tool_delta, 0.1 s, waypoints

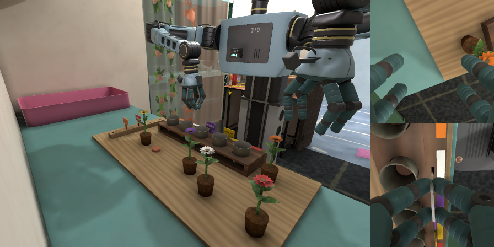R 38 222 779, 9 99 -11, 76 0 66, 0, tips 19 -7 131, 19 7 131, -19 8 131, -19 -6 131. L 252 130 358, -1 100 0, -28 0 96, 58, tips 19 37 131, 19 -37 131, -19 -37 131, -19 36 131. Base. Camera 368, 0 36 93, 100 0 0

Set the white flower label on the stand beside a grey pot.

R497501521t500510495i500483491m500485493r500515492 L501500500500500500501t500500500i500500500m500500500r500500500 B500500500
